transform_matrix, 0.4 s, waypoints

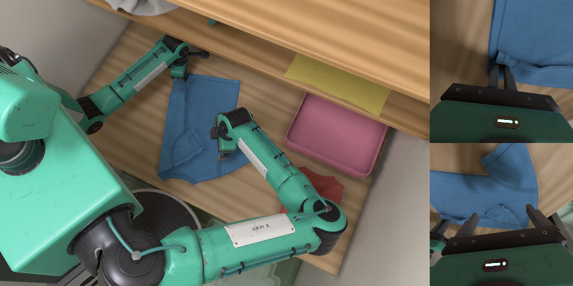R 456 -13 102, -13 26 -96, -58 -80 -14, 110. L 539 290 28, 0 0 -100, -75 -66 0, 12. Base. Camera 174 -379 1265, 22 29 -93, 77 -64 -2
right matrix: 0.807 -0.576 -0.129 0.456 -0.532 -0.804 0.264 -0.013 -0.256 -0.145 -0.956 0.102; gripper: 0.110
left matrix: 0.661 -0.751 -0.004 0.539 -0.751 -0.661 -0.001 0.290 -0.002 0.004 -1.000 0.028; gripper: 0.012
base: 0.000 0.000 0.000

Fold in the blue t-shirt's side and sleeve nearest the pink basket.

right matrix: 0.804 -0.593 -0.054 0.478 -0.574 -0.796 0.190 -0.041 -0.156 -0.121 -0.980 0.102
left matrix: 0.660 -0.751 -0.005 0.558 -0.751 -0.660 -0.002 0.268 -0.002 0.005 -1.000 0.036
